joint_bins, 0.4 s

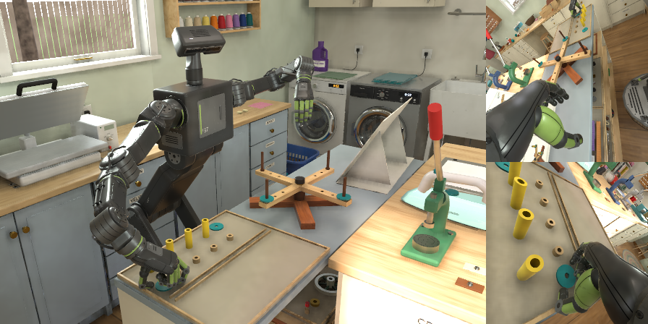R joints 57 66 -41 30 105 -86 -88, 436 -627 5, 0 0 -100, 71 71 0, 30, tips 15 16 107, 16 79 108, 6 43 74, -10 40 66, -21 39 60. L joints 102 91 -76 125 121 -78 -24, 317 289 206, -1 0 -100, -46 89 0, 72, tips 15 -3 124, 21 -90 125, 4 -90 126, -12 -91 121, -28 -93 108. Torso joints 403. Base. Camera 1088 -1209 663, -54 76 -36, 82 57 -2

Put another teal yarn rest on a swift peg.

128 128 128 129 128 128 128 64 130 133 127 129 123 128 128 128 128 128 128 128 128 128 128 128 128 128 128 128 128 128 191 128 128 128 128 128 128 128 128 128 128 128 128 128 128 128 128 128 128 128
